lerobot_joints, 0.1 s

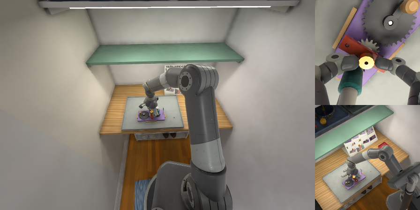R joints -16 41 23 96 -34 56 -12, 547 317 61, 0 0 -100, 72 70 0, 25, tips 0 -26 157, 30 119 162, 0 22 159, -30 123 158. Torso joints 779. Base. Camera 17 171 786, 65 12 -75, 18 -98 0
{"j1.pos": -16.3, "j2.pos": 40.6, "j3.pos": 22.5, "j4.pos": 95.7, "j5.pos": -34.3, "j6.pos": 55.6, "j7.pos": -11.7, "grip.pos": 16, "thumb_x.pos": 0.0, "thumb_y.pos": -25.8, "thumb_z.pos": 157.5, "index_x.pos": 30.3, "index_y.pos": 118.5, "index_z.pos": 162.4, "middle_x.pos": 0.0, "middle_y.pos": 22.2, "middle_z.pos": 159.3, "ring_x.pos": -30.3, "ring_y.pos": 123.1, "ring_z.pos": 158.2, "t1.pos": 779.4, "forward.pos": 0.0, "left.pos": 0.0, "turn_left.pos": 0.0}

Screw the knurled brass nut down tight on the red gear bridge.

{"j1.pos": -15.2, "j2.pos": 40.9, "j3.pos": 24.0, "j4.pos": 95.7, "j5.pos": -35.7, "j6.pos": 55.9, "j7.pos": -16.9, "grip.pos": 5, "thumb_x.pos": 0.0, "thumb_y.pos": -22.8, "thumb_z.pos": 156.5, "index_x.pos": 30.3, "index_y.pos": 120.5, "index_z.pos": 160.4, "middle_x.pos": 0.0, "middle_y.pos": 17.1, "middle_z.pos": 157.3, "ring_x.pos": -30.3, "ring_y.pos": 117.1, "ring_z.pos": 163.2, "t1.pos": 779.5, "forward.pos": 0.1, "left.pos": 0.0, "turn_left.pos": 0.0}
